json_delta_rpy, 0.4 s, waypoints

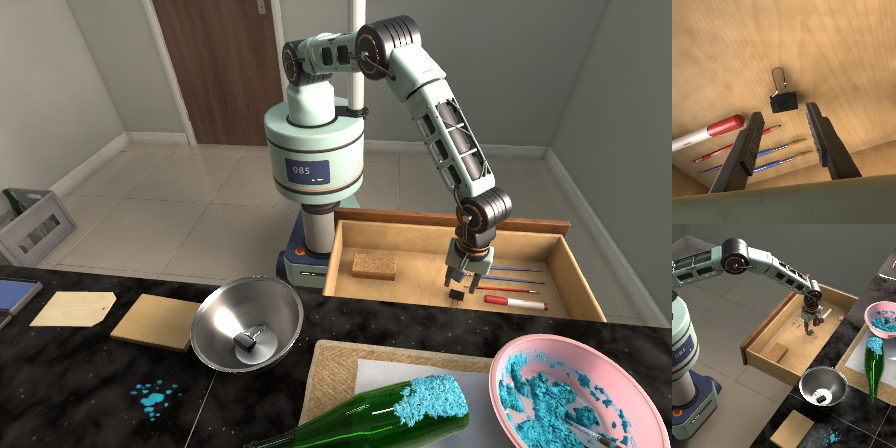R 566 440 38, -1 0 -100, -26 -96 0, 44. Camera 1117 250 683, -75 -13 -65, -14 99 -3

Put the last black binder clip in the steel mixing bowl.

{"arm": {"position": {"x": -0.8, "y": 0.7, "z": -32.6}, "rotation": {"roll": 0.1, "pitch": -0.1, "yaw": 0.0}}}
